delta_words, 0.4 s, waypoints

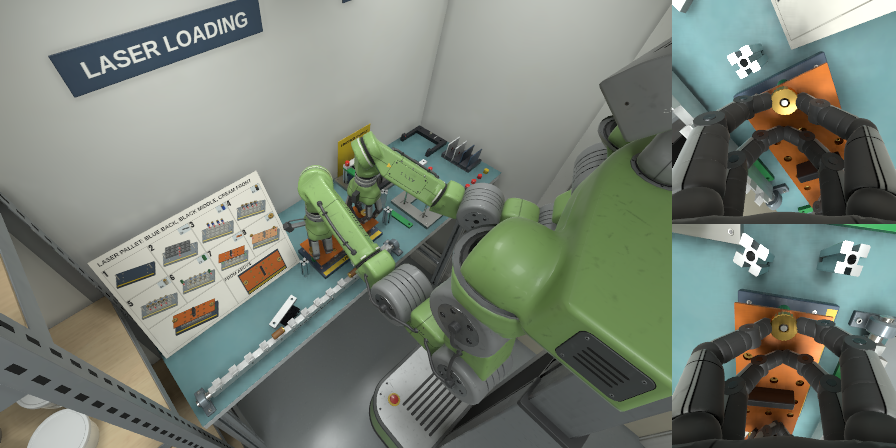R 81 823 692, -1 100 0, 79 0 -61, 18, tips 18 -17 146, 18 17 145, -18 3 145, -18 -6 145. L -43 821 572, 1 100 0, -26 0 97, 18, tips 20 17 145, 18 -17 146, -18 -4 145, -18 5 145. Base. Camera 874, 0 78 62, 100 0 0

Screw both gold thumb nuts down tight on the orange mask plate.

R left 2 up 1 away 1 cw 7 close 15t500532482i500457473m500459466r500541468 L up 1 near 2 cw 7 close 14t499469483i500544471m500540467r500460467 B500500500
